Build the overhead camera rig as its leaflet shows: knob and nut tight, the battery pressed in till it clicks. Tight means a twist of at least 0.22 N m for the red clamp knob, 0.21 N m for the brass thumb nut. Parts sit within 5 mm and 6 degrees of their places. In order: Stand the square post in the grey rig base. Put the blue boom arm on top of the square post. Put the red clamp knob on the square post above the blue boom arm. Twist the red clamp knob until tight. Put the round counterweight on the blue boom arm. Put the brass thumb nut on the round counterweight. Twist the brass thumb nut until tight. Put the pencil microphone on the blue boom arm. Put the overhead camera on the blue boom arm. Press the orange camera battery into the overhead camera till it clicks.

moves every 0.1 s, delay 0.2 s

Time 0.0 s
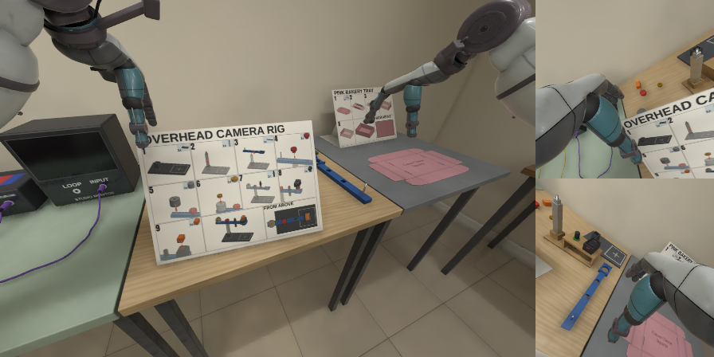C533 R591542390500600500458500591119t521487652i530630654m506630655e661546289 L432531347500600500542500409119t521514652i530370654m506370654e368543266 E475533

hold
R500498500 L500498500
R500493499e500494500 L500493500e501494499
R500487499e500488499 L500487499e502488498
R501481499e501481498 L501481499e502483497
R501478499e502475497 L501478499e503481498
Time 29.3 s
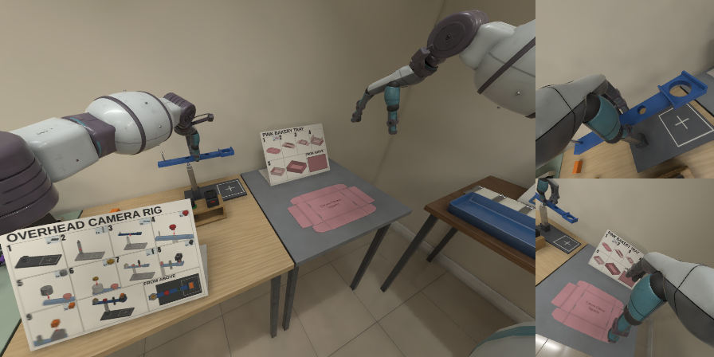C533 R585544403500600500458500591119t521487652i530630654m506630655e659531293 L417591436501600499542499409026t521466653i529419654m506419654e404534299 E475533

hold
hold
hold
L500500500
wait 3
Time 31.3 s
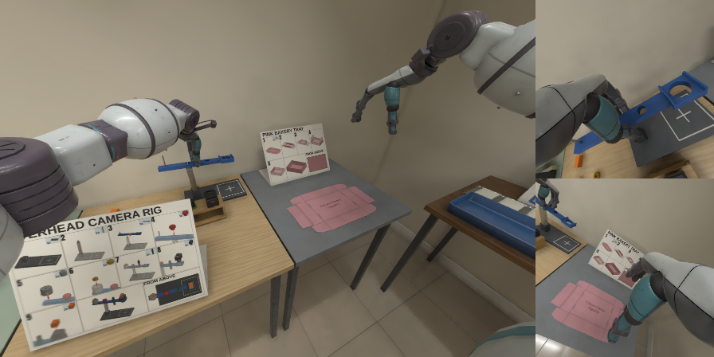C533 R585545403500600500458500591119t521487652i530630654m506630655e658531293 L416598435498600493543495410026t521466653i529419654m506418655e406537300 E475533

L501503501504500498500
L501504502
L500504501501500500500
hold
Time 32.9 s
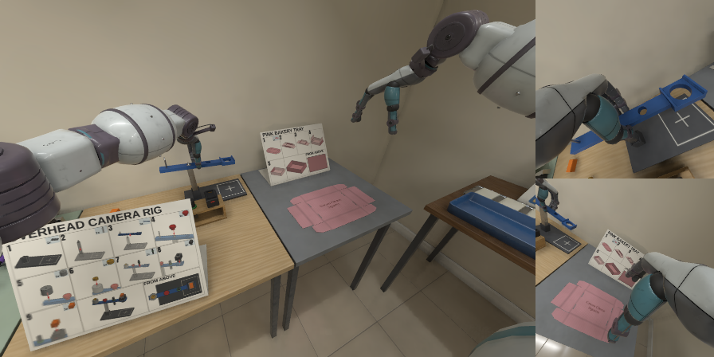C533 R585544403500600500458500591119t521487652i530630654m506630655e658531293 L417599435500600500543500410031t521468653i529417655m506417654e403537299 E475533

L500468501e504483501
L500466501t500503500e505481501
L500466500e504482500
L500465501
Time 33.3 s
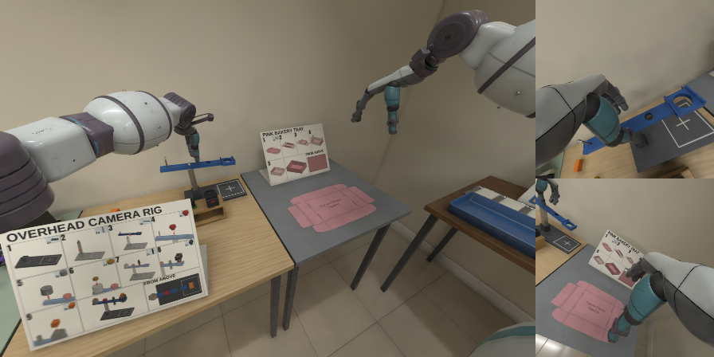C533 R585544402500600500458500591119t521487652i530630654m506630655e658531293 L417587436500600500543500410047t521476653i529409655m506409654e404530298 E475533

L500467501
L501473501
L501480501
L500488500
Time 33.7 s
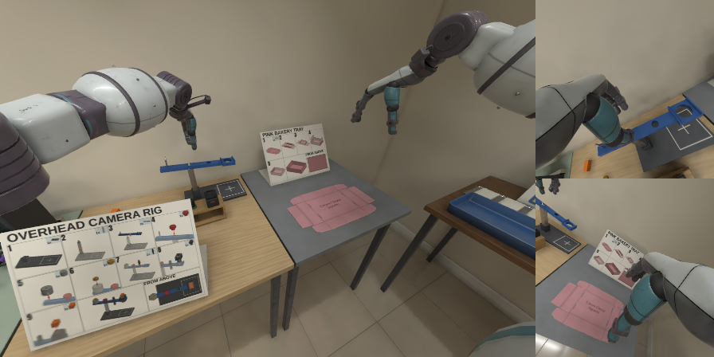C533 R585545403500600500458500591119t521487652i530630654m506630655e658531293 L417573436501600500543500410047t521476653i529408655m506408654e406525299 E475533

L499495499
hold
hold
hold
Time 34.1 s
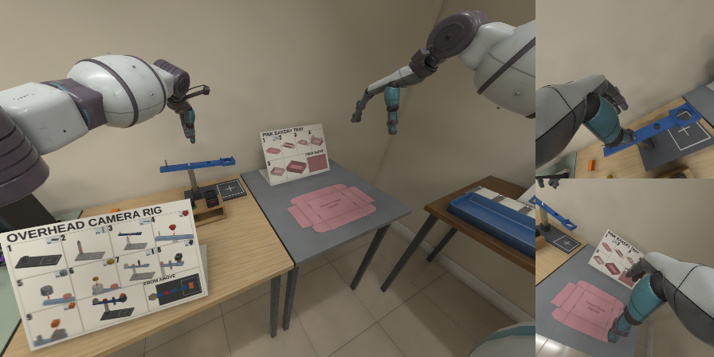C533 R585545403500600500458500591119t521487652i530630654m506630655e658531293 L417568436500600500543500410047t521476653i529408655m506408654e406523299 E475533

hold
B500502498
B502505492
B504510483
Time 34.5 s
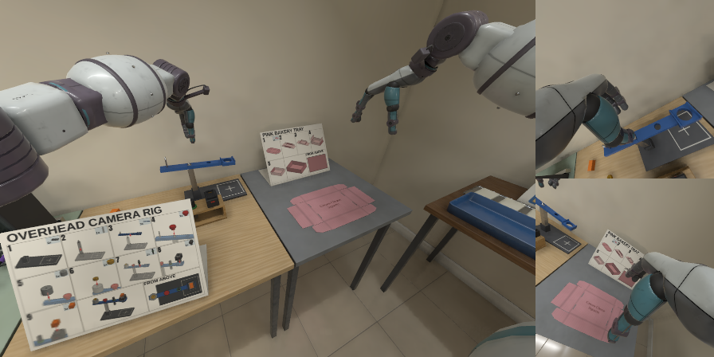C533 R585545403500600500458500591119t521487652i530630654m506630655e658531293 L417568436500600500543500410047t521476653i529408655m506408654e406523299 E475533

B506516474
B507522466
B509526459
B511529453
